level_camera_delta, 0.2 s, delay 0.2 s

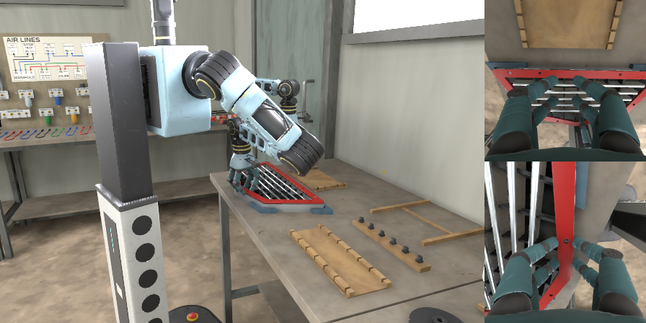R 0 431 1100, 5 100 4, -84 6 -54, 16, tips 19 -16 130, 19 16 130, -19 17 130, -19 -16 131. L 163 329 1241, 0 100 0, 31 0 -95, 20, tips 19 18 131, 19 -18 131, -19 -18 131, -19 18 131. Base. Camera 467, -1 29 96, 100 2 0

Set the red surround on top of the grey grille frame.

R500501500500500500498t500499500i500501500m500501500r500498500 L500500500500500500501t500500500i500499500m500500500r500500500
